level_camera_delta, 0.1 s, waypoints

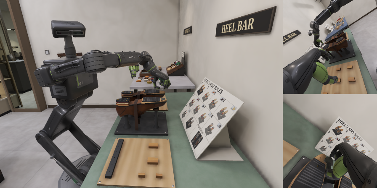R 114 279 887, 0 100 0, 100 0 -10, 12, tips 17 28 107, 18 64 108, 6 45 63, -10 42 56, -22 42 51. L -78 254 1207, 9 94 -33, -24 34 91, 67, tips 15 -6 124, 24 -88 126, 7 -87 126, -10 -41 66, -22 -39 59. Base. Camera 1285, -1 32 95, 100 4 0

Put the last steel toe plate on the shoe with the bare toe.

R503512520500500500488t500504497i501494498m500499500r500499501l501499501 L500500499501501500499t500499500i500500500m500500500r500500500l500500499 B500500500
